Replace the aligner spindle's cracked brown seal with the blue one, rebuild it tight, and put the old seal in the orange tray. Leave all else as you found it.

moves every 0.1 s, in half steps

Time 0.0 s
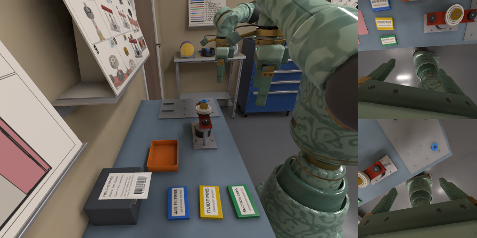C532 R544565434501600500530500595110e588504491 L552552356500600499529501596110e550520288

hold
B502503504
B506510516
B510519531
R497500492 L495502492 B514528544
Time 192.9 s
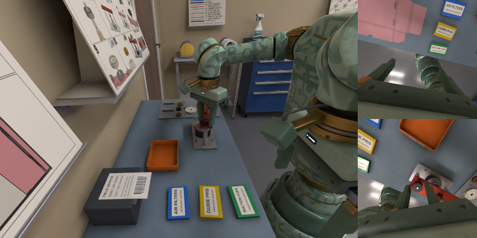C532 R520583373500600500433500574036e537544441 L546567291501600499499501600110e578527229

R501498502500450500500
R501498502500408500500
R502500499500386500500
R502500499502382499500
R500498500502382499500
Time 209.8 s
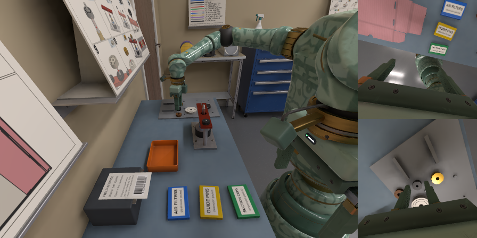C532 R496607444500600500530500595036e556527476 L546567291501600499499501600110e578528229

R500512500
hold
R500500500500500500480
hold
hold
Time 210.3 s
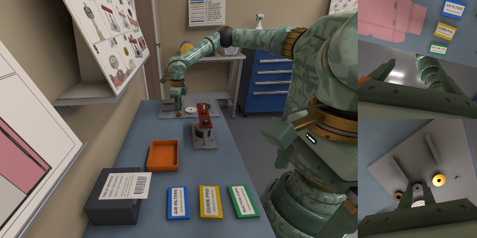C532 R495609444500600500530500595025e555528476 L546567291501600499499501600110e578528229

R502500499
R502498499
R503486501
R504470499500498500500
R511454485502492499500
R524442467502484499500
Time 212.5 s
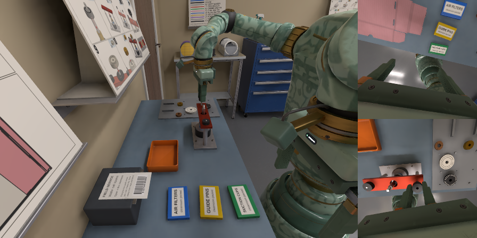C532 R520578408500600500485500599025e554511470 L546567291501600499499501600110e578528229

R500506500
R500510500
R500512500
R500512500
R500510500
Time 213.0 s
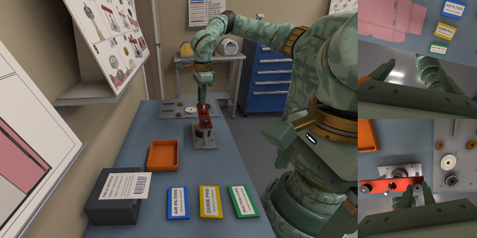C532 R520581408500600500485500599025e553512470 L546567291501600499499501600110e578528229

R500510500
R502510499
hold
hold
hold
R502500499498548501500
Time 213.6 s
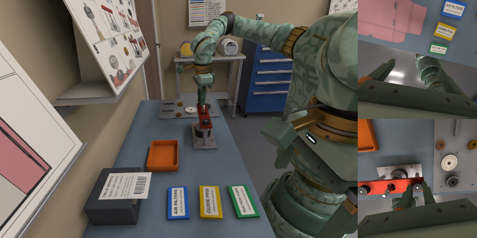C532 R520583408500600500485500599025e553513470 L546567291501600499499501600110e578528229

R502500499498596501500e501504502
R502500499498616501500
R502500499498618501500
R502500499498618501500
R502500499498618501500
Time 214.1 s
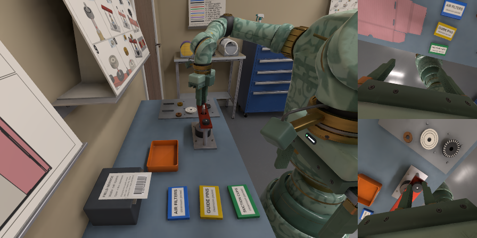C532 R520583408500600501575499566025e553516471 L546567291501600499499501600110e578527229

R502500499498618501500
R502500499498620501500
R502500499499620503500
R502500499499618503500
R500500500499618503500
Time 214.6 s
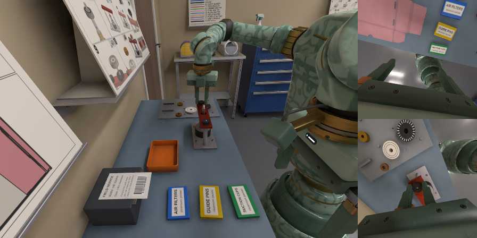C532 R520583408501600500593500463025e552521472 L546567291501600499499501600110e578527229

R500500500499618503500
R500500500499618503500
R500500500499618503500
R500500500499618503500
R500500500500616500500
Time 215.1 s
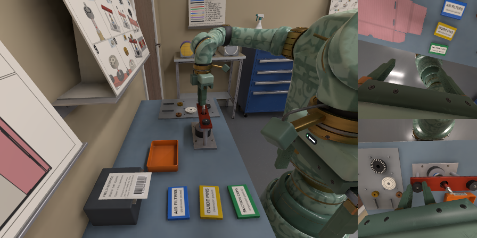C532 R520583408500600500509500400025e552527472 L546567291501600499499501600110e578527229

R500500500500616500500
R500500500498618501500
R500500500498618501500
R500500500498618501500
R501500502498618501500
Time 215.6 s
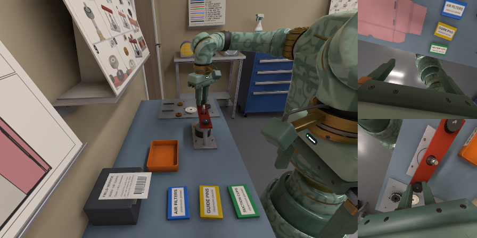C532 R520583408500600500416500446025e552533472 L546567291501600499499501600110e578527229

R501500502498618501500
R501500502498618501500
R501500502498618501500
R501500502498618501500
R503500501500610500514
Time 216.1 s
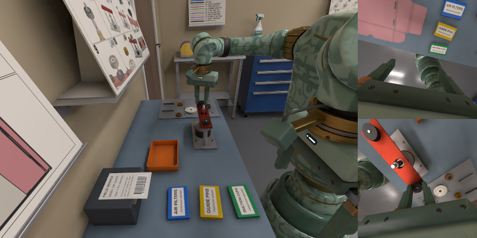C532 R520583408500600500414500550025e552540471 L546567291501600499499501600110e578527229

R503500501500568500511
R502500499500524500500
R500500500500504500500
R500500500500492500500
R502500499500450500500
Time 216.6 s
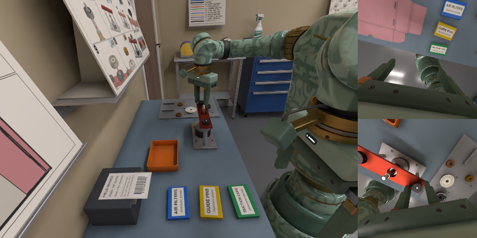C532 R520583408500600500432500573036e552542471 L546567291501600499499501600110e578527229

R502498499500406500500
R500498500500386500500
R500498500500384500500
R503500501500382500500
R503500501501382502500
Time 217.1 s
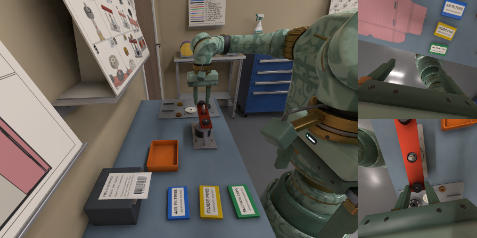C532 R520583408500600500401500483036e552535472 L546567291501600499499501600110e578527229

R500498500501382502500
R500498500500382500500
R500498500500382500500
R500498500500384500500
R502498499500384500500
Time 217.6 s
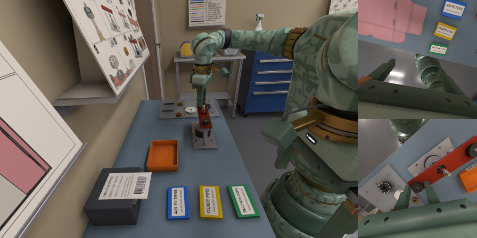C532 R520583408500600500470500405036e552529472 L546567291501600499499501600110e578527229

R502498499500382500500
R501498502501382502500
R501498502501384502500
R500500500502382499500
R502500499502382499500
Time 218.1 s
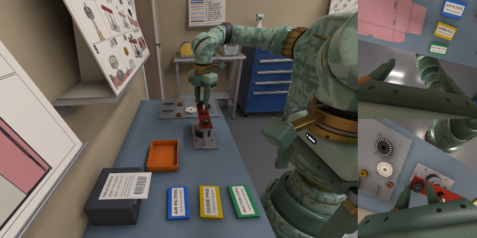C532 R520583408500600500571500430036e552523472 L546567291501600499499501600110e578527229

R500498500500382500500
R502498499500382500500
R500498500500382500500
R500498500500382500500
R500498500502382499500
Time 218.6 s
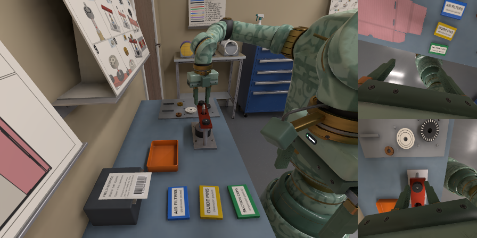C532 R520583408500600500595500531036e553519472 L546567291501600499499501600110e578527229

R502500499502382499500
R502500499500384500500
R500498500500384500500e504476499
R501498502502382499500
R500498500502390499484
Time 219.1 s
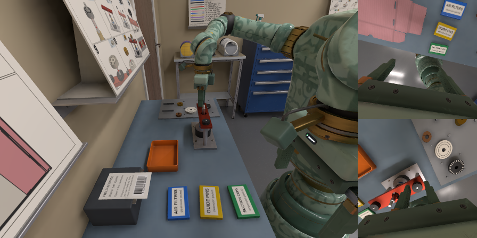C532 R520583408500600500516500599036e553513470 L546567291501600499499501600110e578527229

R502498499500430500500
hold
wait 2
R502498499500500500494
hold
hold
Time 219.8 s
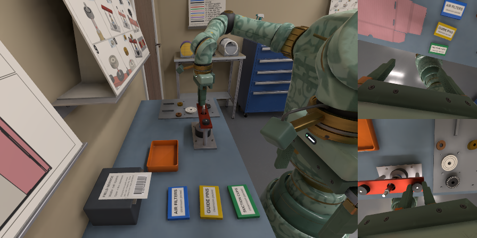C532 R520583408500600500485500599025e553512470 L546567291501600499499501600110e578527229

R503498501500548500500
R503500501500598500500
R502500499498618501500
R502498499498618501500
R502500499498618501500
